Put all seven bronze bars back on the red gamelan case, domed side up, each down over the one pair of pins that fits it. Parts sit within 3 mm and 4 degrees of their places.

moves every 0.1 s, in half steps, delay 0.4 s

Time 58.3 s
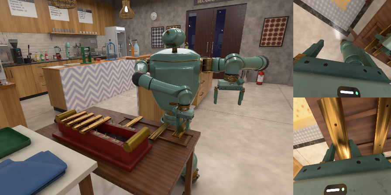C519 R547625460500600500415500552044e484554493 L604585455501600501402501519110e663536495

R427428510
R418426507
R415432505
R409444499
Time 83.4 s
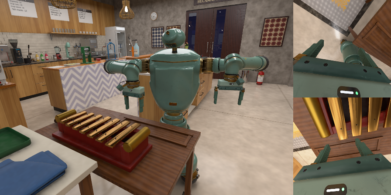C519 R479589451500600499413500550080e438537511 L604585455501600501402501519110e663536495

hold
hold
hold
hold
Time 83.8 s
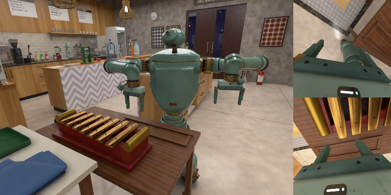C519 R479589452500600500413500550080e438537512 L604585455501600501402501519110e663536495

hold
hold
hold
hold
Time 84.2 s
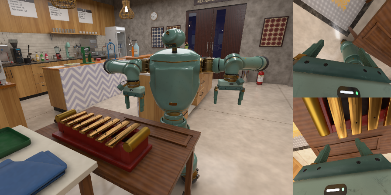C519 R479589452500600500413500550080e438537511 L604585455501600501402501519110e663536495

hold
hold
hold
hold
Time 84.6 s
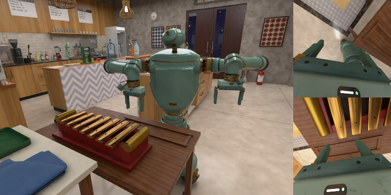C519 R479589452500600500413500550080e438537511 L604585455501600501402501519110e663536495

done
